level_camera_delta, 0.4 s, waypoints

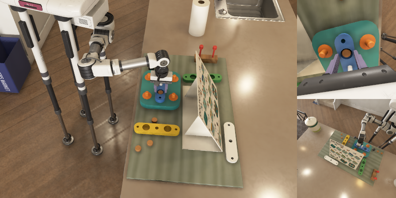R 76 1149 1055, 0 100 0, -100 0 8, 44. Base. Camera 1226, 1 76 65, 100 -1 0

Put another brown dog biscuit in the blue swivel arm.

R499480497500500500504
